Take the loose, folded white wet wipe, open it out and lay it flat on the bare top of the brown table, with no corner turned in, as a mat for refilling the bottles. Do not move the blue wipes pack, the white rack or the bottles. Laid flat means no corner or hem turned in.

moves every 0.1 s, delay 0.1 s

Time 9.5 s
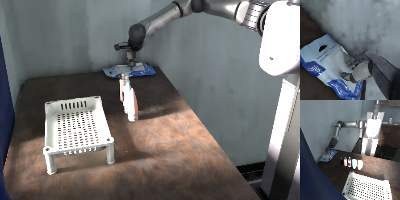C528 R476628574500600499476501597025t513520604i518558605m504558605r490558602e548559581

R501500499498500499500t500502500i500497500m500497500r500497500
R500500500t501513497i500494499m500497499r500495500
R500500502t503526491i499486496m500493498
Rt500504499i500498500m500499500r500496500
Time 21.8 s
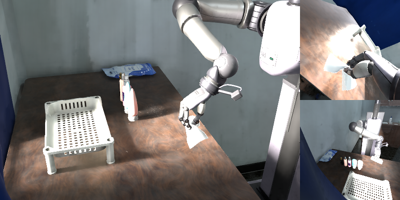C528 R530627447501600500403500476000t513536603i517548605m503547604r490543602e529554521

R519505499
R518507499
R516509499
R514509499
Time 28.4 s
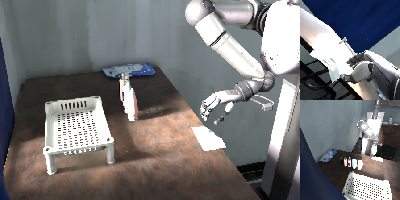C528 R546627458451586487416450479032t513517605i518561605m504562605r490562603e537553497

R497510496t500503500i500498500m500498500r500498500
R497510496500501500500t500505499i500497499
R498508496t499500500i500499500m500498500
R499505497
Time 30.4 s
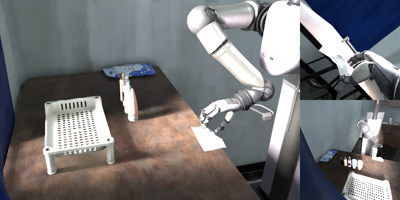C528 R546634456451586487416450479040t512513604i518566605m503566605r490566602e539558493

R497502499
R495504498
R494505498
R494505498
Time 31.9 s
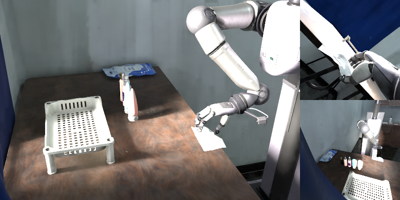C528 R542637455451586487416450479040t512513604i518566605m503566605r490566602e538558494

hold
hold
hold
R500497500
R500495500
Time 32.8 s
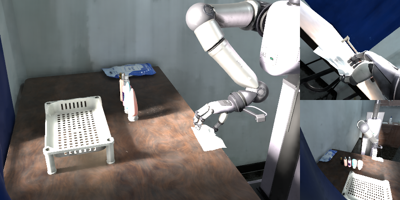C528 R541634455451586487416450479040t512513604i518566605m503566605r490566602e538556495

R501490499
R501491500
hold
R500497500
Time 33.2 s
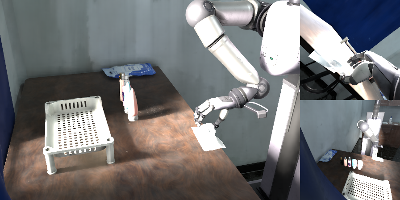C528 R541631454451586487416450479040t512513604i518566605m503566605r490566602e537554496

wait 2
R502499501
R504498502
R506497503
R507497503
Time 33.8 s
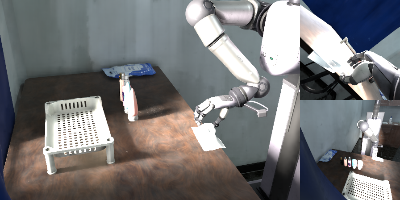C528 R541630455451586487416450479040t512513604i518566605m503566605r490566602e537553496

hold
hold
hold
hold
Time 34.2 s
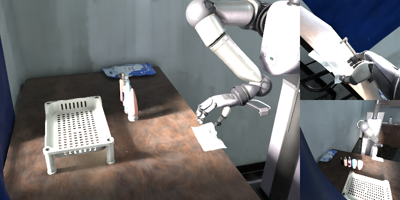C528 R543630455451586487416450479040t512513604i518566605m503566605r490566602e538553496

hold
R498498499
R495496498
R493495498
R493495497
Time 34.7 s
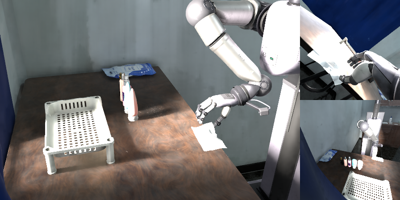C528 R542629455451586487416450479040t512513604i518566605m503566605r490566602e537553496

R494496495
R495497493
R496498491
R498499490
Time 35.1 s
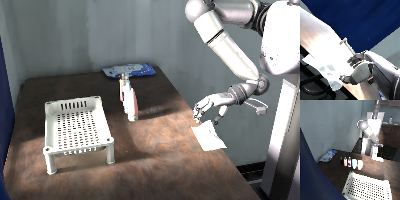C528 R540628454451586487416450479040t512513604i518566605m503566605r490566602e537551498

R500499492
hold
hold
hold
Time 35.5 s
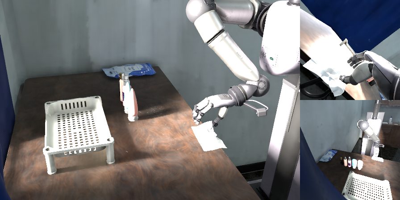C528 R539627451451586487416450479040t512513604i518566605m503566605r490566602e538551497

R500498497
R499496493
R499495490
R500495489
R501495488
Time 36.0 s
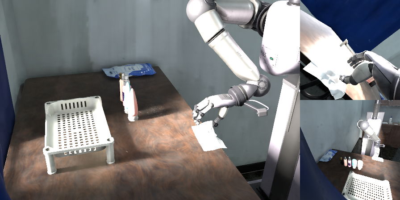C528 R539627449451586487416450479040t512513604i518566605m503566605r490566602e538550496

R501496489
R501497492
hold
hold
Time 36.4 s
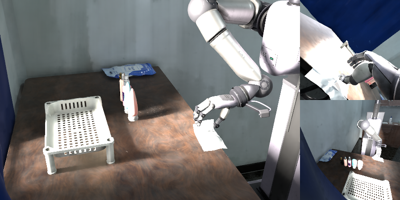C528 R539625446451586487416450479040t512513604i518566605m503566605r490566602e539550495

R500500500
hold
Rt500504500i500496500m500496500r500495500
R501500501t500505500i500495500m500495500
R502501503t500505500i500492500m500495500r500495500
R503502504t500504500i500496500m500495500r500494500
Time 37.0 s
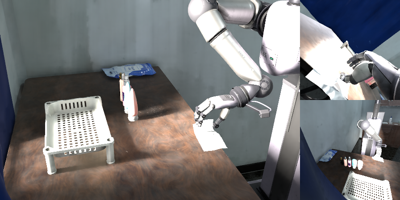C528 R539625445451586487416450479033t512517604i518562605m503562605r490562603e539550495

R503503505t500507500i500493500m500491500r500494500
R503503505t500501500i500500501m500499500r500495500
R503502504t501506499i500497499m500499499r500495500
R504502503t500504500i500495500m500495500r500494500
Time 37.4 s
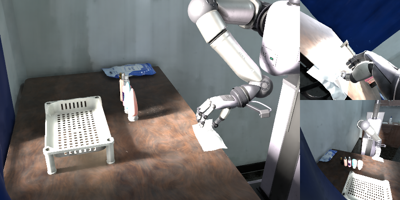C528 R540626447451586487416450479023t512521604i518557606m503556605r490556603e539550495

Rt500503500m500495500r500494500
Rt500502501r500494500
R501500500t500503500i500495500m500495500r500494500
Rt500504500i500495500m500495500r500494499
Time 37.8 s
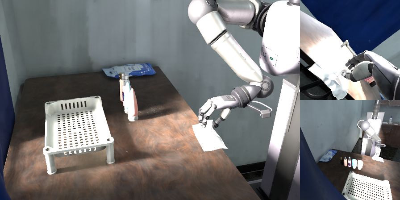C528 R541627448451586487416450479014t513525604i517552605m503552605r490549603e539551494

Rt500505500i500495500m500495500r500494499
Rt500504500i500495500m500495500r500494500
Rt500504500i500495500m500495500
Rt500505500i500494500m500495500r500496500
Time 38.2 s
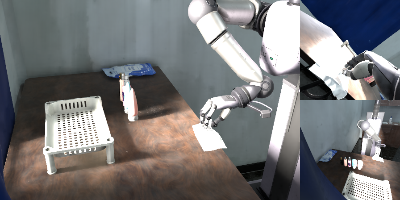C528 R541627448451586487416450479003t513530604i518546606m503546605r490542602e539551494

Ri500494499m500495500
Rt500505500i500494498m500495500
Rt500506500m500495500
Rt500507499
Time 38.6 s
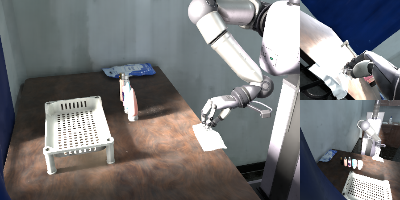C528 R541627448451586487416450479000t513532605i518541605m503541606r490538602e539551494

Rt501509497i499495498m501496498
Rt502516494i499491496m501494496
Rt502521491i498488495m501493496
hold
hold
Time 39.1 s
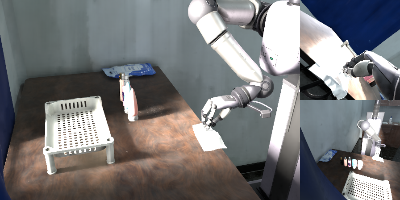C528 R541627448451586487416450479000t512533605i520540605m503540606r490538602e539551494

hold
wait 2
R499496500501500497500
R497491500501500494500
R494487500502500491500
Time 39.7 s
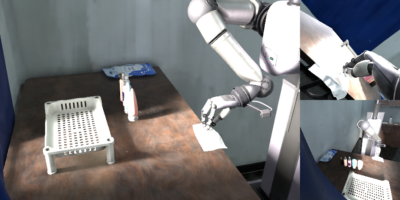C528 R541626448453587488415451479000t512533605i521539604m503540607r490538602e539551495

R491485500503500489500
R488484499503500488500
R486484498503500487500e490486532
R484485497504500486500
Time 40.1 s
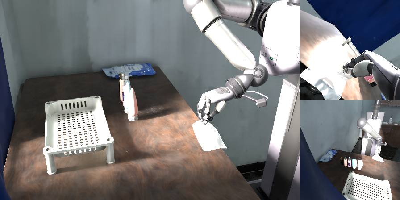C528 R538622448465593491410463478000t513533605i521539605m503540607r490538602e536545503

R482487496504500485500
R480489495504500485500
R480491495503499485500
R480493495503499486500
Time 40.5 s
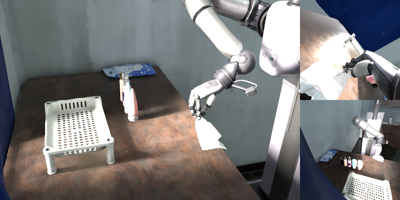C528 R532618447482598495405481477000t513533605i521539605m503540607r490538602e533541513

R481494496503500488500
R484497496503500489500
R487498496502500491500
R492499497
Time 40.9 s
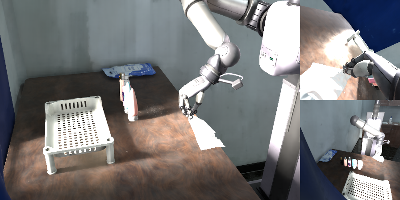C528 R526617446497600499403497476000t513533605i521539605m503540607r490538602e532541519

hold
hold
hold
hold
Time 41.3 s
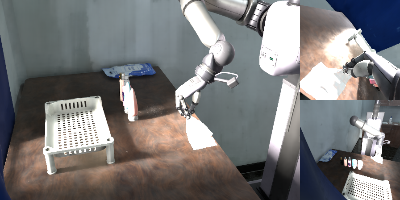C528 R525616445500600499403500476000t513533605i521539605m503540607r490538602e532541520

R500493499
R499487498
R497480497e501494504
R496477497
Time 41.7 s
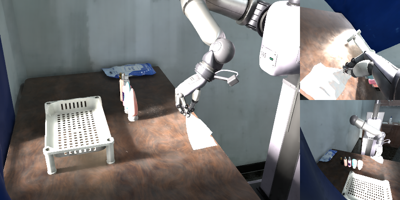C528 R524614445500600499403500476000t513533605i521539605m503540607r490538602e532540520

R495473496
R493471494
R490469493
R487469492
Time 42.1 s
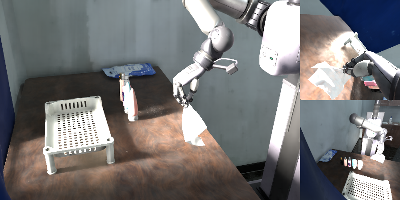C528 R522605443500600499403500476000t513533605i521539605m503540607r490538602e533537522

R484469492e503493501
R481470492
R479473491
R478476491
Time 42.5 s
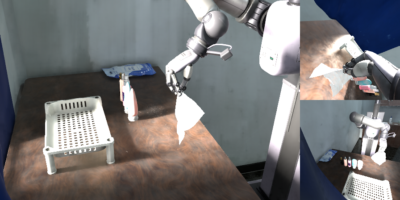C528 R516594441500600499403500476000t513533605i521539605m503540607r490538602e534534522

R479480490
R479483490
R481486492
R484489493500501500500e500503493
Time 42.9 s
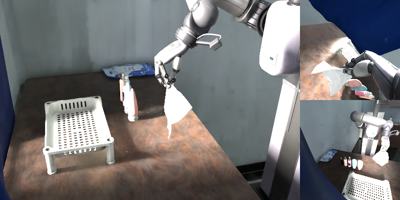C528 R508588437500600499403500476000t513533605i521539605m503540607r490538602e535533521

R490493496
hold
hold
hold
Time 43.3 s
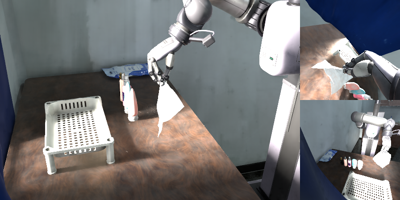C528 R504585436500600499403500477000t513533605i521539605m503540607r490538602e535533519

hold
hold
hold
hold
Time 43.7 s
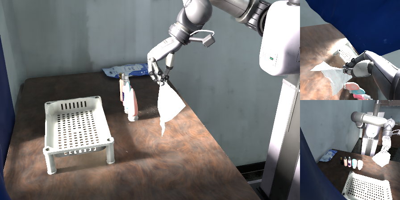C528 R504585436500600499403500477000t513533605i521539605m503540607r490538602e535533519

hold
R502498499
hold
hold
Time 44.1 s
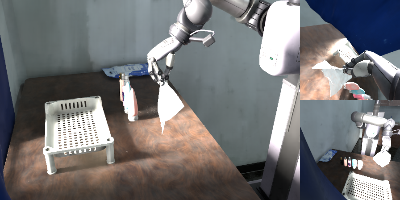C528 R505585436500600499403500477000t513533605i521539605m503540607r490538602e535533519

hold
hold
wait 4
R509500500
R518500499
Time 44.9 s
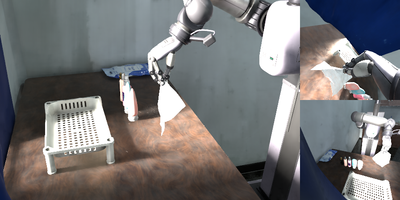C528 R505585436500600499403500477000t513533605i521539605m503540607r490538602e535533519

R527501499
R533502498e503495497
R539504497
R542505497501499500500
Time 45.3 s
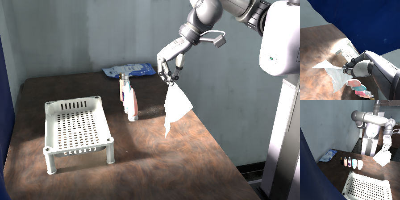C528 R512586436500600499403500477000t513533605i521539605m503540607r490538602e536531519

R543508498e505495491
R542510498
R539513499
R536515498
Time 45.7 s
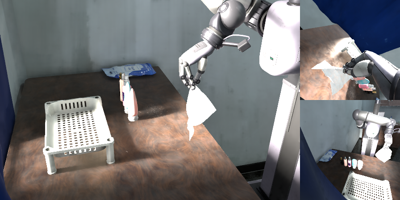C528 R527588435500600500403500476000t513533605i521539605m503540607r490538602e538529516

R529516498e503503488
R523515498
R514510499
hold
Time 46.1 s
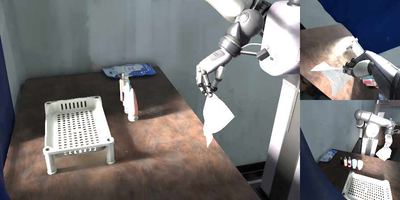C528 R537594434500600500403500476000t513533605i521539605m503540607r490538602e539530512

R499503501
R494504502
R490506502
R488507503
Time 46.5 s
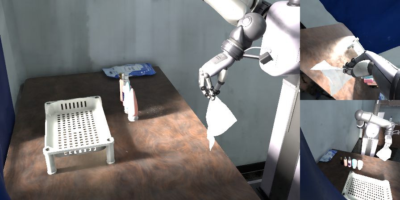C528 R538595434500600500403500476000t513533605i521539605m503540607r490538602e539530511

R487508503
R486508503
R485509503
R484510504
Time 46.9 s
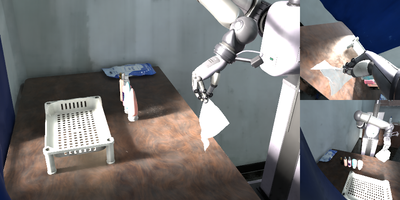C528 R534598435500600500403500476000t513533605i521539605m503540607r490538602e538532513

R483511505e493509507
R481512505
R480514505500500498500
R479515505501500496500
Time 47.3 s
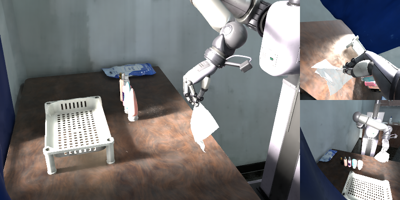C528 R528602437500600500403500476000t513533605i521539605m503540607r490538602e536534515

R479516506502500493500
R478516506502500492500
R478516505502500492500
R478517504502500492500
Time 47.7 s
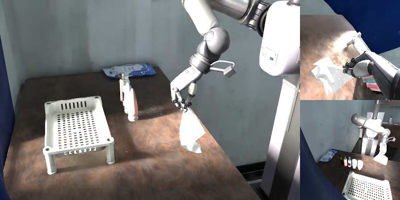C528 R520608439507600502403507476000t513534605i521539605m503540607r490538602e533538518

R478518504502500492500e493519504
R478518504502500492500
R478519505502500492500
R478519505502500492500
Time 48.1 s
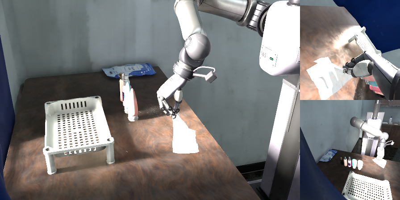C528 R513614441517598504405518476000t513534605i521539605m503540607r490538602e531544519

R480519505502500492500
R481519505502500493500
R482519504502500493500
R483519504502500494500
